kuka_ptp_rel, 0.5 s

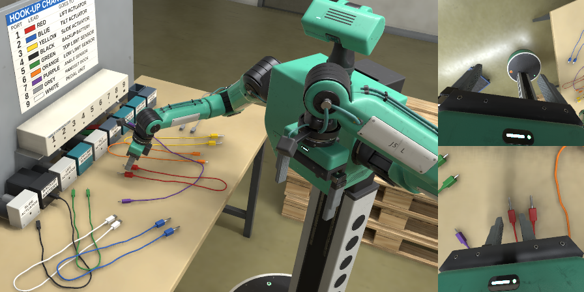R joints -28 45 23 118 34 -84 50, 377 -575 859, 24 -25 -94, -72 -70 0, 32. L joints 130 52 -94 95 119 -115 48, 505 318 1404, 0 0 -100, 0 -100 0, 110. Torso joints 717. Base. Camera 1088 761 1968, -54 -63 -56, -80 60 8

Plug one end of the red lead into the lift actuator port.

R: PTP_REL {A1 0.31, A2 -2.00, A3 -3.35, A4 -3.61, A5 -2.94, A6 4.62, A7 -1.07}
